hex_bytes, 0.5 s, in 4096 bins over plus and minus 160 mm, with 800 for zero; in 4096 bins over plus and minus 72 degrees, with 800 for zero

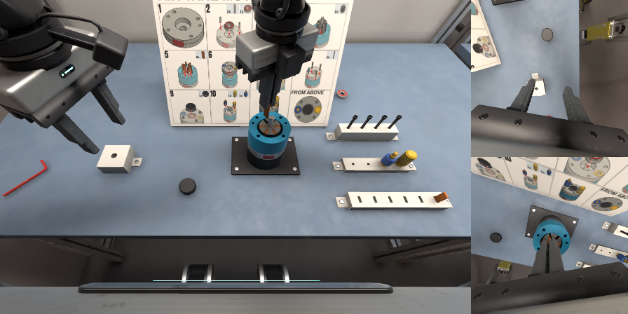R 60 270 300, 0 100 0, 87 0 49, 3. L -199 243 203, 0 100 0, -36 0 -93, 50. Base. Head 0 57. Camera 436, 0 84 54, 100 0 0

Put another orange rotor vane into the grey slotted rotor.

80180385C800800800FFF8008008008008008008B6800800800800800
